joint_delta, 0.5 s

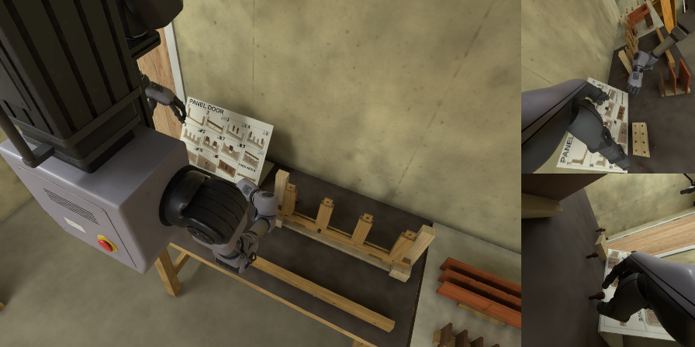R joints 10 -4 51 -108 52 35, 507 -13 37, 56 27 -78, -5 96 29, 13, tips 15 27 124, 22 66 125, 5 43 74, -11 40 66, -27 38 59. L joints 22 41 107 -107 96 143, 440 260 374, 0 1 -100, -50 87 1, 96, tips 15 12 123, 26 -105 124, 5 -106 125, -16 -106 122, -40 -102 103. Torso joints 730. Base. Camera -253 -454 1141, 60 29 -74, 46 -89 2

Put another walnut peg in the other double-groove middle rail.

R504500485508495486493t500505500i500496500m500500499r500500499l500500499 B500500500
